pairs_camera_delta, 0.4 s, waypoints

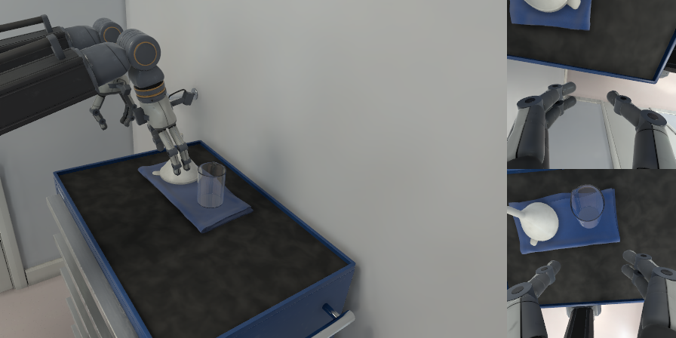R -186 -30 884, 11 78 62, 58 45 -68, 91, tips 0 -55 145, 12 54 147, -12 53 147. L -393 -132 1122, -11 87 49, -71 28 -64, 45, tips 0 31 146, 12 -30 147, -12 -30 146. Camera 603, 10 -86 -50

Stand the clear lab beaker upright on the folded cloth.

done
